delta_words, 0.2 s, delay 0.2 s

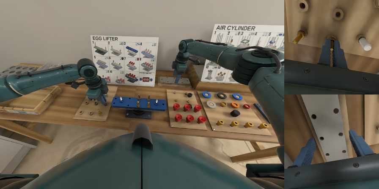R 232 413 518, 0 100 0, -10 0 -100, 72. L -212 418 319, 0 100 1, 9 -1 100, 7. Base. Head 0 49. Camera 455, 0 75 66, 100 0 0

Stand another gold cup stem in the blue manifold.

R right 0 L up 25 close 7
